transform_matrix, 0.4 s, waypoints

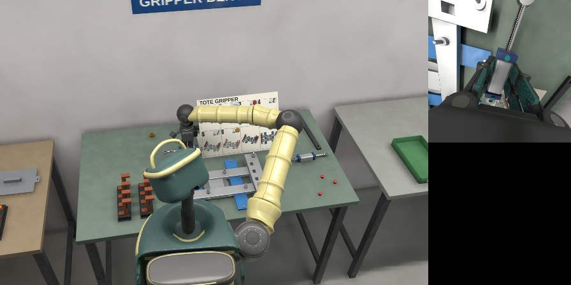R 728 -23 93, 2 0 -100, 100 6 2, 29. Base. Camera -804 12 1568, 73 -8 -68, -9 -100 2
matrix: -0.059 0.998 0.018 0.728 0.998 0.060 -0.004 -0.023 -0.005 0.018 -1.000 0.093; gripper: 0.029
base: 0.000 0.000 0.000

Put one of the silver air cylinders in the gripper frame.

matrix: -0.082 0.997 0.006 0.640 0.997 0.082 -0.007 -0.103 -0.008 0.005 -1.000 0.100; gripper: 0.020
